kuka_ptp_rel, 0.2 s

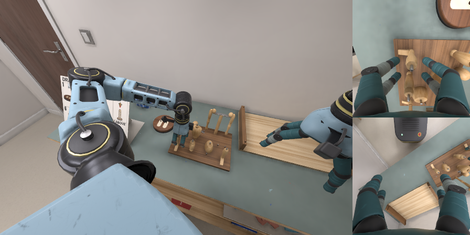R joints 92 11 -65 92 93 -115 -8, 411 7 325, 0 0 -100, 0 100 0, 112, tips 19 -66 131, 19 66 131, -19 66 131, -19 -66 131. L joints 90 87 -108 127 -102 75 74, 351 339 80, 0 0 -100, 84 54 0, 43, tips 19 29 131, 19 -30 131, -19 -30 131, -19 31 132. Torso joints 705. Base. Head 52 46. Camera 104 65 607, 43 55 -72, 78 -62 0

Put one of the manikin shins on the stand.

L: GRIP(41.1)
L: SET_thumb({thumb_x 0.0, thumb_y -2.6, thumb_z 0.0})
L: SET_index({index_x 0.0, index_y 3.4, index_z 0.0})
L: SET_middle({middle_x 0.0, middle_y 3.4, middle_z 0.0})
L: SET_ring({ring_x 0.0, ring_y -3.8, ring_z 0.2})
